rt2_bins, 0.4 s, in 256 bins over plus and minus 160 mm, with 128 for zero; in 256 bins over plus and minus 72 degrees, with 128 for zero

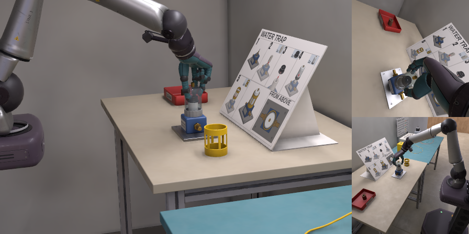R 581 3 120, 0 0 -100, 74 68 0, 46, tips 10 15 124, 26 74 125, 8 78 126, -10 43 55, -22 42 51. Base. Camera 138 -1566 494, 23 94 -26, 97 -25 -3

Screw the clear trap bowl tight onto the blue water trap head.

0 128 128 128 128 128 128 26 131 115 128 126 146 127 126 141 127 128 126 132 128 126 134 128 128 128
